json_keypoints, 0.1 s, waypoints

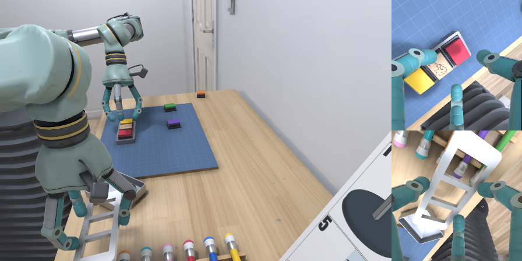R 492 -463 101, 0 0 -100, -98 -19 0, 64, tips 0 -46 147, 30 21 146, -30 21 146. L 424 -30 80, 8 -41 -91, 17 -89 42, 58, tips 0 37 147, 32 -19 147, -32 -19 147. Base. Camera 669 -758 412, -3 88 -47, 100 2 -3
{"right": {"points": [492.3, -463.0, 220.9, 533.4, -454.9, 100.9, 451.0, -470.8, 100.9], "thumb": [0.0, -46.2, 146.6], "index": [30.2, 21.2, 146.1], "middle": [-30.0, 21.2, 146.2]}, "left": {"points": [414.2, 19.1, 189.1, 430.1, -64.9, 96.3, 417.0, 4.6, 63.8], "thumb": [0.0, 36.8, 146.8], "index": [31.8, -18.8, 147.1], "middle": [-31.9, -18.6, 146.7]}, "base": [0.0, 0.0, 0.000]}

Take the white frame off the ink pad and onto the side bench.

{"right": {"points": [492.9, -461.3, 221.1, 532.0, -453.7, 100.9, 452.3, -468.7, 101.4], "thumb": [0.0, -42.1, 146.7], "index": [32.1, 18.2, 146.1], "middle": [-31.9, 18.1, 146.1]}, "left": {"points": [414.2, 19.0, 189.5, 430.1, -64.7, 96.6, 417.1, 4.4, 64.3], "thumb": [0.0, 36.9, 146.8], "index": [31.9, -18.9, 147.0], "middle": [-32.0, -18.7, 146.7]}, "base": [0.1, -0.1, 0.000]}
